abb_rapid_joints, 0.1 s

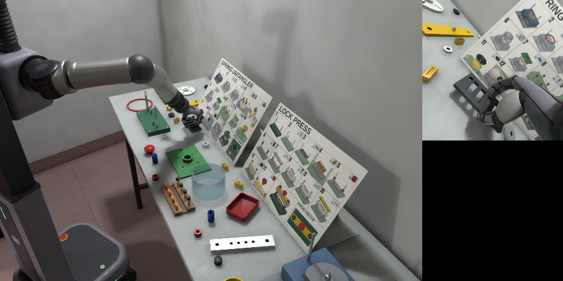R joints 107 55 31 91 44 29 -79, 547 -325 52, 4 10 -99, 91 -41 0, 41, tips 12 12 104, 20 66 105, 5 65 105, -8 35 47. Torso joints 809. Base. Camera -482 -1196 887, 66 49 -57, 59 -81 -2
MoveAbsJ [107.0,54.9,30.6,91.1,44.1,28.6,-79.0], vmax, fine, tool0;
g_MoveTo 41.4;
Set_thumb [12.0,11.8,104.3];
Set_index [19.8,66.3,105.5];
Set_middle [5.3,65.3,105.5];
Set_ring [-8.2,35.0,47.4];
Set_torso [809.1];
Set_base [0.0,0.0,0.0];

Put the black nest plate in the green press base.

MoveAbsJ [108.0,54.7,30.3,91.4,45.2,28.8,-79.7], vmax, fine, tool0;
g_MoveTo 26.7;
Set_thumb [12.8,26.8,101.7];
Set_index [19.0,58.5,104.6];
Set_middle [5.6,57.5,104.3];
Set_ring [-8.2,35.8,46.6];
